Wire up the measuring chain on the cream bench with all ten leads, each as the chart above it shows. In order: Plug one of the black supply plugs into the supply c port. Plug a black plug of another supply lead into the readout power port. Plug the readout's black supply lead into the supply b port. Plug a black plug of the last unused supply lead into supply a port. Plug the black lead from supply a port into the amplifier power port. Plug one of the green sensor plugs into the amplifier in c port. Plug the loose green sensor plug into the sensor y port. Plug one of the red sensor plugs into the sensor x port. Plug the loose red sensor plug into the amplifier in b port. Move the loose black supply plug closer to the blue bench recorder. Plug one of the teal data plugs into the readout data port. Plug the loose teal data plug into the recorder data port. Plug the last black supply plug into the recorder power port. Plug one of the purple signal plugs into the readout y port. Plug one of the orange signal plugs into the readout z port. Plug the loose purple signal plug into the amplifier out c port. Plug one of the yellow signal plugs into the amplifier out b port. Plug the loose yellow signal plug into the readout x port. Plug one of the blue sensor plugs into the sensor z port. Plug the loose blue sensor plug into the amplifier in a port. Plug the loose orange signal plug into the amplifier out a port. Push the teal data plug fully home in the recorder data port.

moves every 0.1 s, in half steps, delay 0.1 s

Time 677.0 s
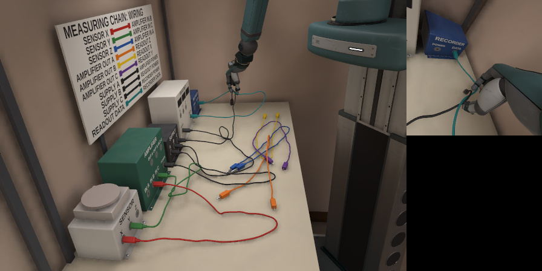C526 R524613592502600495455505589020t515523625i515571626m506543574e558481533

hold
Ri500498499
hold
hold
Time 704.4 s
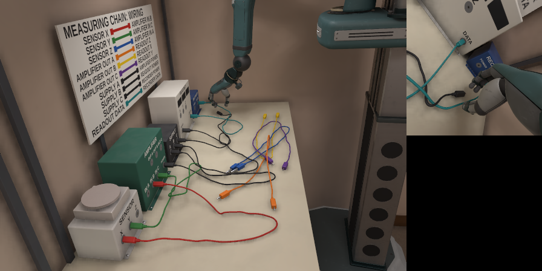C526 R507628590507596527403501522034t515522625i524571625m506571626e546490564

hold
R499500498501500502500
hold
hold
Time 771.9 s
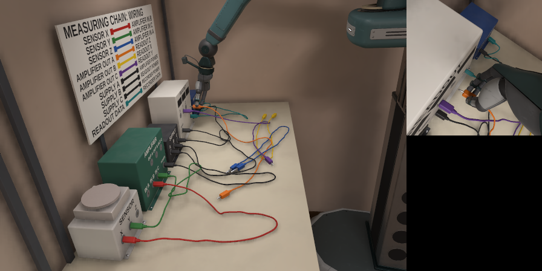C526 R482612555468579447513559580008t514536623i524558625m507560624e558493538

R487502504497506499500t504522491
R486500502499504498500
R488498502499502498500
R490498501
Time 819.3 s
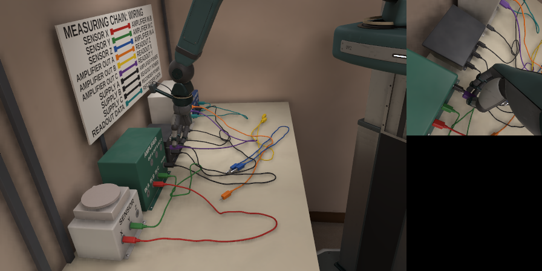C526 R466612468470579447526561575008t512535623i524557625m506559625e526481459

R489498499502502505500t508523491i498489496m499487494
R491498500
R494498499501500503500
hold
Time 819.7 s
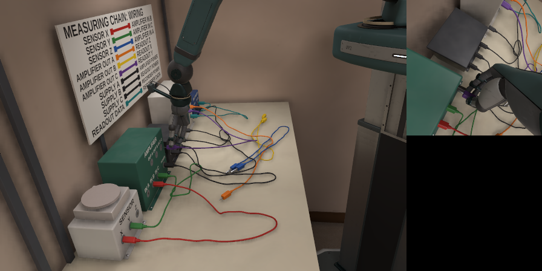C526 R464612468467578447525561575008t513535623i525557625m506559625e526481459

R500500500t506522491i497489496m499488494
Ri497490496m499489494
Rt505521492
hold
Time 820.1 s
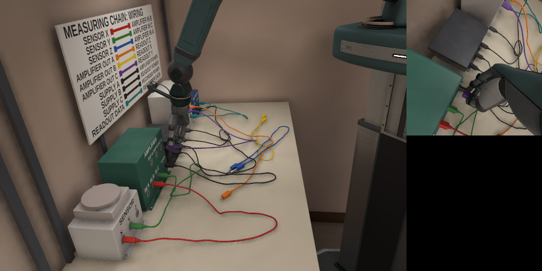C526 R464612468467578447525561575008t513535623i525558625m506559624e526481459

Rt505522492i497489496
hold
Rt506523491i497488496
R496500500
R490500502
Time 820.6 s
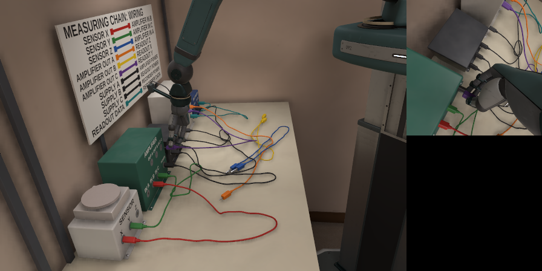C526 R464612468467578447525561575008t513535624i525558626m506559624e526481459

R490500502t505522491i498489495m499489495
R493500501t505521492m499490495
R493500501
R493500501
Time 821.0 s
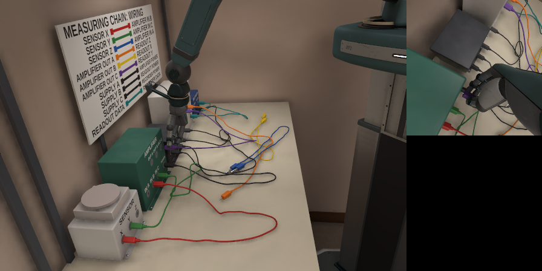C526 R462612468467578447525561575008t512535624i525557625m505559624e526482459

R493500501t506523491m500489495
R493500501
R494500499t507524490i497489496m500488494
hold
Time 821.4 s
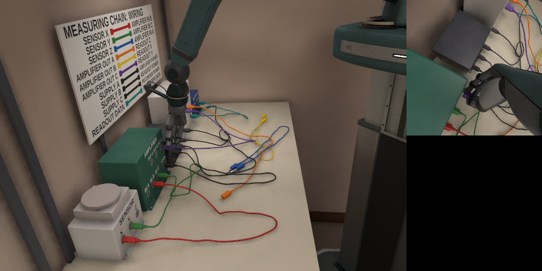C526 R462612469467578447525561575008t511535623i525557625m506559625e526483459

hold
R497500501t505518494i498492497m499491496
R500500500500498500500t502506499i499497499m500497499
R505502498501484498500t500499500i500501500m500501500
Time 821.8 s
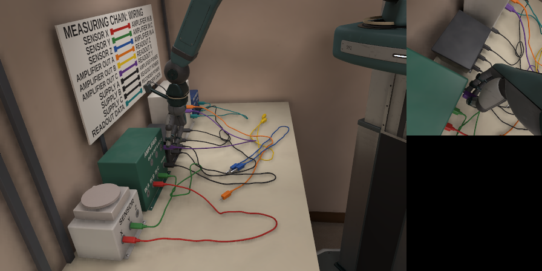C526 R462612469467578447525561575008t511535623i525557625m506559625e526483459

R509504495503470497500t504506499i498498499m501498499
R506504496503478499500t505521493i497490497m500491496
R503502499500492500500t507533485i496483493m499484492
Rt507536482i496480492m498482491
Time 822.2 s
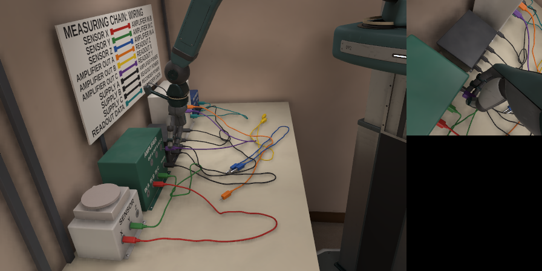C526 R463613468476579444514560579008t513536624i524558625m507560625e526483459

R500500500
R500500500500500500500i495482492
Rm503483491
Rt507537481
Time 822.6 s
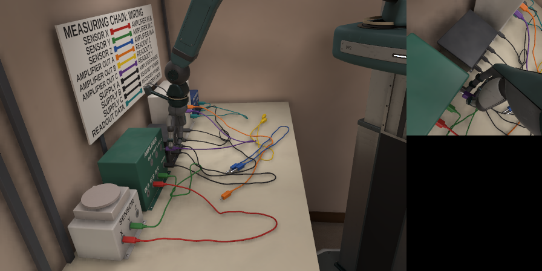C526 R464613468476580444514560579007t512535624i525557625m502559625e526483459

hold
hold
hold
R488498501
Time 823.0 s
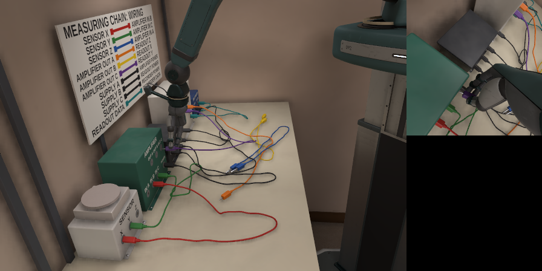C526 R464613468476580444514560579007t512536624i525557625m506560625e526483459

R480496500
R485496500
hold
R494500499t512534483i496485493m498480490
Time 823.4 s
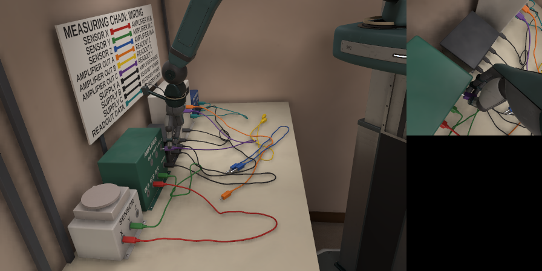C526 R461612468477580444514560579006t507537623i524555625m507561625e525484459

hold
hold
R496500500t509530485i498488494m505478488
R494500499500498500500t505527485m506480489
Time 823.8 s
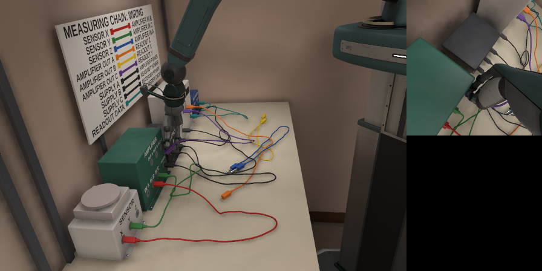C526 R461613468476579444514560579000t515545621i522550622m499561625e525485459

R494502499
Ri496491496
Rm498476488
hold
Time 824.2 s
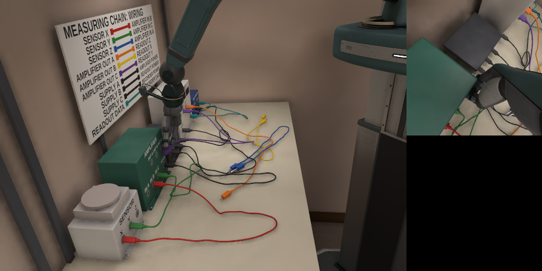C526 R460613468477580444513560579000t513544622i522548622m508565627e525486458

Ri499490495m500474487
R502500501
R501502503500502500500
R500502504t502528485i495491496
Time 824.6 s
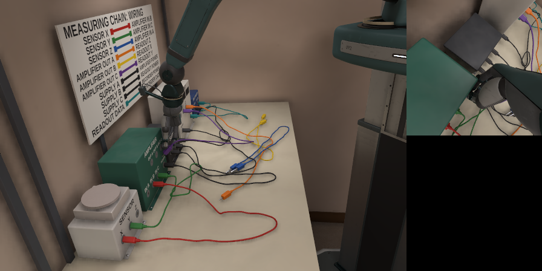C526 R460613468477580444513560579000t517544622i526547622m505563626e525486459

hold
R497500501
hold
hold
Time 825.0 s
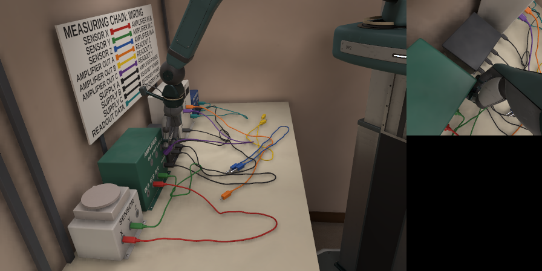C526 R460613468477580444514560579000t516544622i524548623m506563627e525486459

hold
hold
hold
hold
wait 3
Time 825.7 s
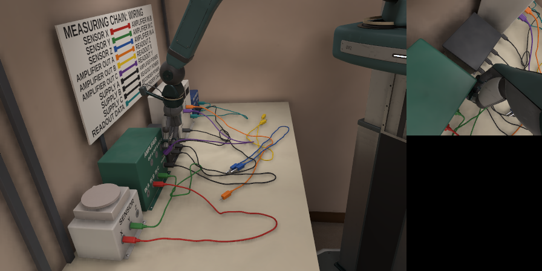C526 R460613468477580444514560579000t516544622i524548623m506563627e525486459

hold
R510500498
R521500497
R531500495
R537500495502498501500
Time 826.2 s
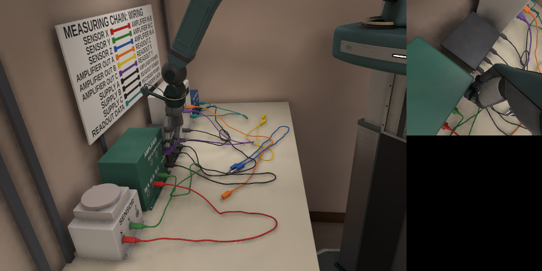C526 R463613468476580444514560579000t515543622i524548623m506563627e526483459

R540498499503488503500
R541500501506478507500
R541500506510466511500
R540500510515456516500
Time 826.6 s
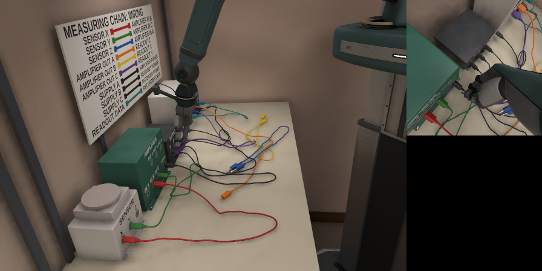C526 R472613468480580444501557582000t515543622i524548623m506563627e528478460

R538498513519452516500
R537500515522450515500
R537504515525452514500
R540510518525454514500
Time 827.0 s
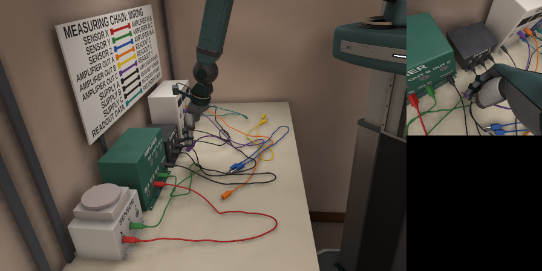C526 R480613471489586451464543583000t515543622i524548623m506563627e530474464

R540518523525458512500
R538526527526462510500
R539530529527464508500
R539530529530464507500
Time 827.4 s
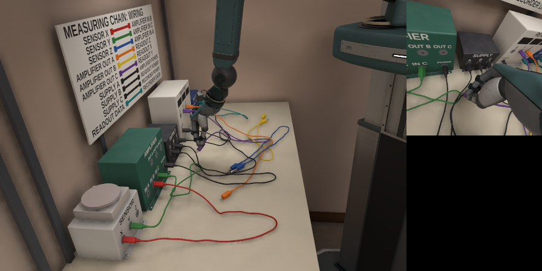C526 R489618477495594467436523574000t515543622i524548623m506563627e531478468

R542530528531468505500
R538528527529470505500
R532524521525476503500
R523518517519482502500
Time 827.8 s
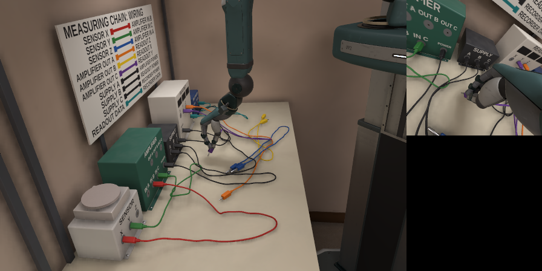C526 R498624484497599487420505559000t515543622i524548623m506563627e531484474

R513510510511490501500
R505504503504498502500
hold
hold
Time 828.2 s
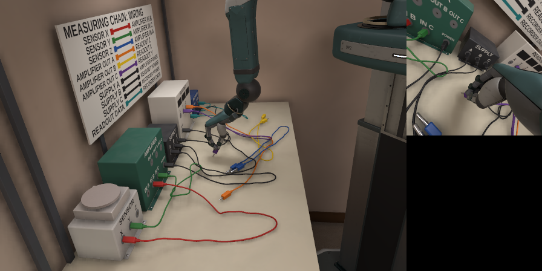C526 R500626486496600494416500554000t515543622i524548623m506563627e531486475

R500508500
R500518500
R500524500
R500528500
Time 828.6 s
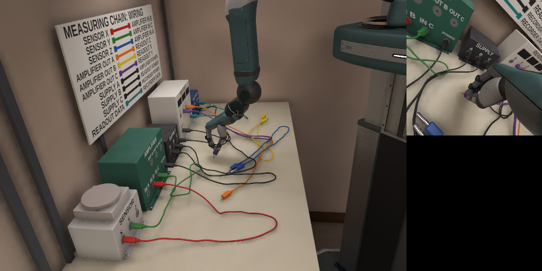C526 R500629486496600494416500555000t515543622i524548623m506563627e531490475

R500526500
R500520500t502522489i497493496m499480490
R500514500t501508497i499498499m500493497
Rt501499500i501502501m500501500
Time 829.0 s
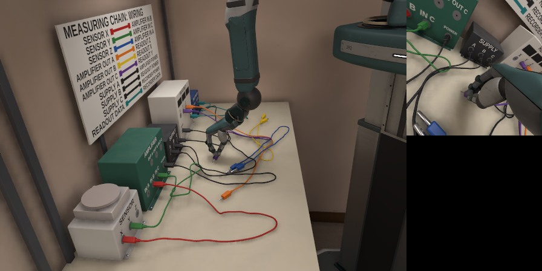C526 R500633486496600494416500555000t514543622i523546622m506565627e530494475

Rt502497500i501505501m500502500
Rt502496500i502507501m500503500
Rt502486501i502516502m500509498
Rt501486502i500519502m500509498
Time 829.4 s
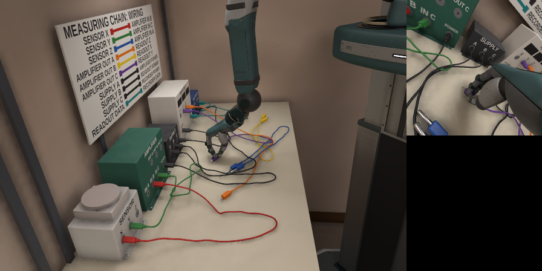C526 R500634486496600494416500555006t515539623i525552623m506569627e530494475

Rt500489501i500514501m500502498
Rt500494501i498507501m500496500
Ri499502501m500495500
Rm500497500
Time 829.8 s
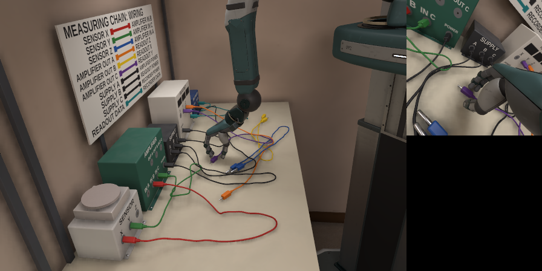C526 R500634486496600494416500555030t515525624i524569625m506572626e530494475

hold
Rm500499500
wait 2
R503490503
R506480507499504502500
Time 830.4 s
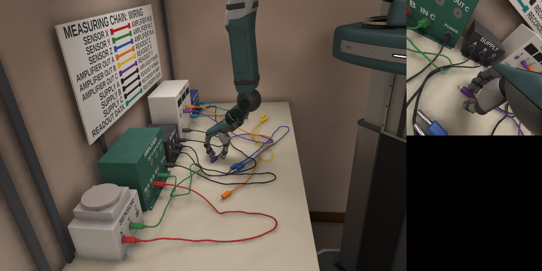C526 R500633486496600494416500555030t515524625i524569625m506569625e530493476

R511478514497512503500
R518480524494516504500
R520488529494520504500
R521496525494518504500
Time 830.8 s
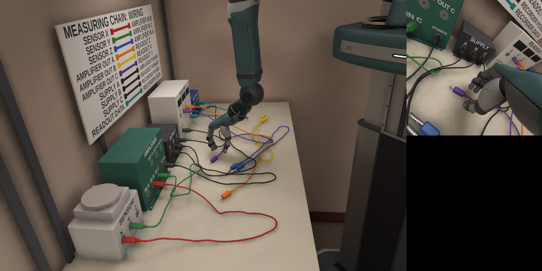C526 R503629490492599491423500564030t515524625i524569625m506569625e533490479

R514500517497512503500
hold
hold
hold
hold
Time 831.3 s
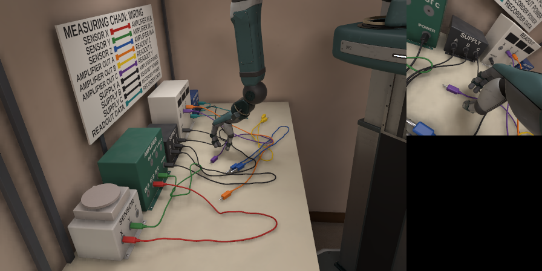C526 R505629492491599490426500568030t515524625i524569625m506569625e534490481

R489486495491508500500t500502500i500499500m500499500
R476472489481516498500t500506499i499497499m500497499
R464460483473524496500t500501500i500499500m500499500
R455452477467532496500m500499500
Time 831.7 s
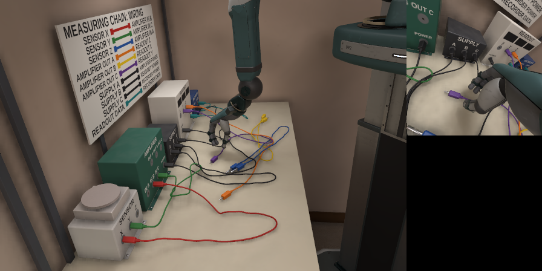C526 R500624490490597478434510575024t515528624i524567625m506568625e534483478

R452448476465538495500
R448452474464542492500
R447466471466544489500
R445482470468544488500
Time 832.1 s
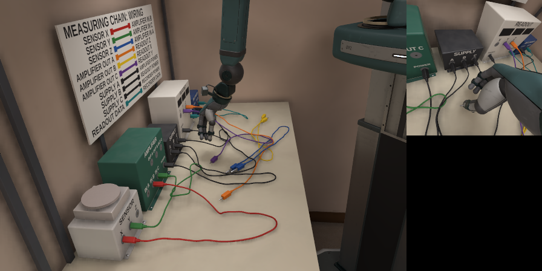C526 R489614483485589457461535585026t515526625i524568625m506567625e533474471

R445504470471544487500
R445522470474546484500
R447532471477544483500
R446532473483540485500
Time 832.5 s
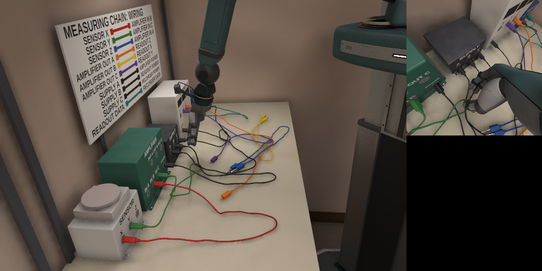C526 R477618476478582446496554584026t515526625i524568625m506567625e529480466

R449530476488532488500
R453530478492522490500
R459528483496510494500
R466524487
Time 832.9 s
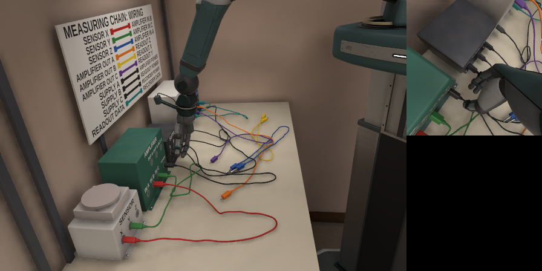C526 R466624471475580445515560579026t515526625i524568625m506567625e525492462

R476522489500498500500
R484520486
R490518489
R495514491500498500500t500506500i500495500m500495500
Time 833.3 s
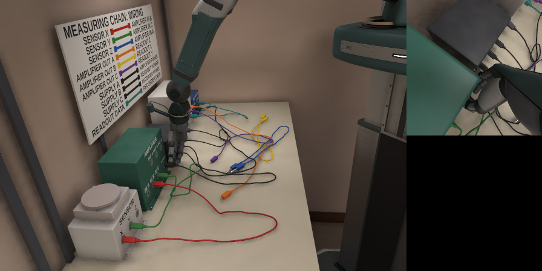C526 R462629469476580444515560579026t515526625i524568625m506567625e523498460

R498506495
Rt500506500i500494500m500495500
Rt500505500i500494500m500495500
Rt500505500i500494500m500495500
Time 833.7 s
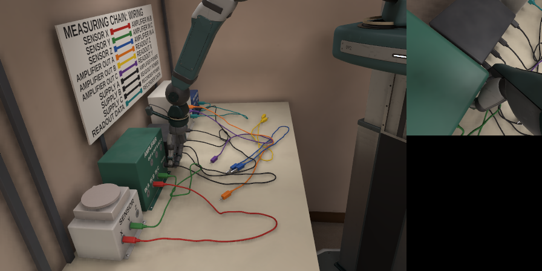C526 R462629468477580444514560579014t515533625i524562626m506561625e523499459

Rt500503500i500500499m500495500
R500500500t501514495i498493497m500495497
Rt503528488i497486495m499489494
Rt505537480i496480492m499484490
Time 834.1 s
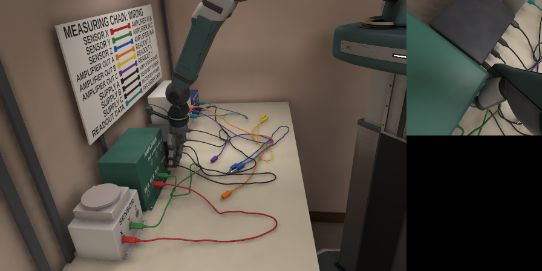C526 R462629468477580444514560579009t515536624i524560625m506559625e523499459

Rt505535482
Rt504534482i497479492m499484492
hold
hold
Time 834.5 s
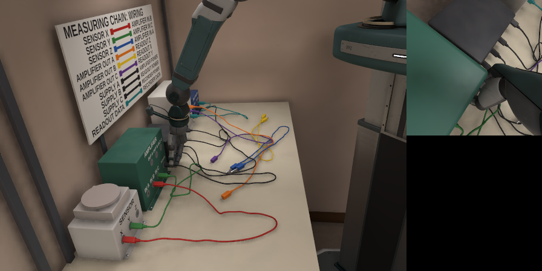C526 R462630468477580444514560579006t516538624i527560626m508558624e523499460

R496498500501498503500t504535481m497482491
hold
hold
R488494497
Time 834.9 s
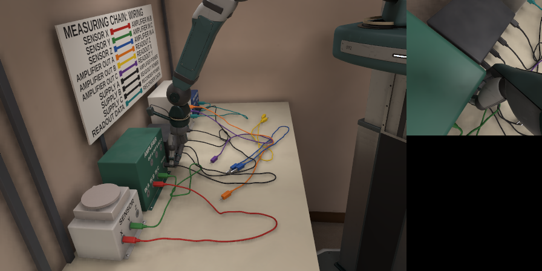C526 R463630468477580444514560579006t517537624i527559626m509558625e523499460

R483492494
R478490494
R476490495
hold
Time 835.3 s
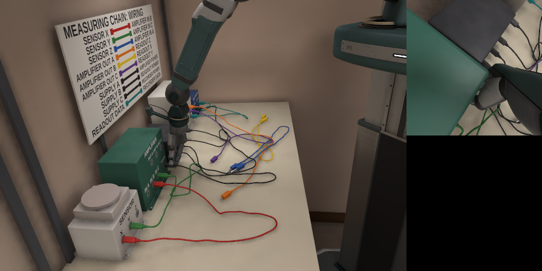C526 R462629467478580444515560579006t518538624i527560626m509558625e523500459

R477492498
hold
hold
R483494499
R489496499i493478491
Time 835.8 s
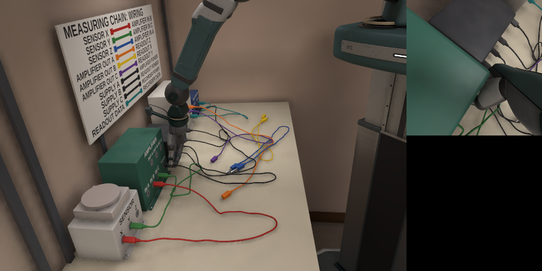C526 R462629467478580444515560579006t518538624i527560626m509558625e523500459

R492496498
R495496497
R494496499
hold
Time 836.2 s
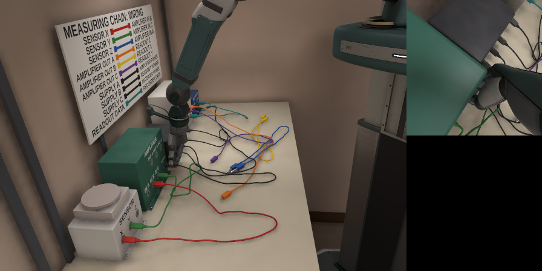C526 R463630468477580444515560579006t519537624i532559626m510558625e523499459

hold
R489494499
R487494499
hold
Rt502536481i488478490
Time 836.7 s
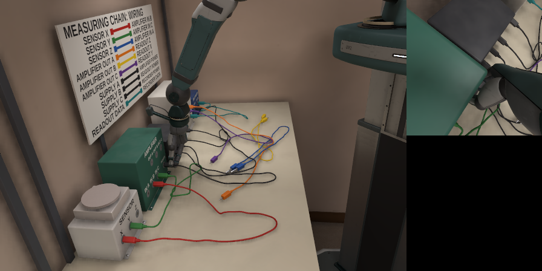C526 R463630468477580444515560579006t519537624i531559626m509558625e523499459

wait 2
R495496497502500501500t501519492i494488496m497491496
R500498500500500500500t501500500i501500500m500499500
R502500501500498500500t500498500i502502500m501502500
R502500501t500496500i502504500m502504500
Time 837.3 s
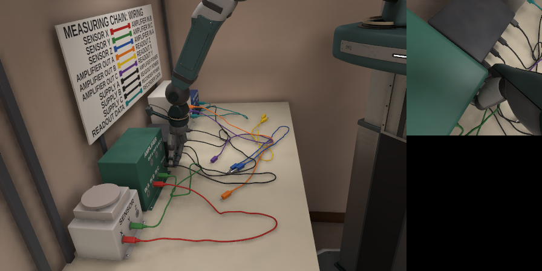C526 R463629468478580444515560579009t519535624i530561626m509558625e523499459

Rt499492500i501509499m500509500
Rt497492500i495506499m499509500
Rt497495500i495502499m497505500
Rt498499500i495498500m498500500
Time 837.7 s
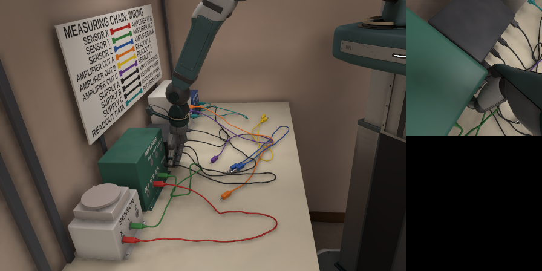C526 R463629468478580444514560579025t517528624i529568626m509567625e523499459

Ri497498500m498498500
hold
R505492503500502500500t499500500
R516482508i499500500
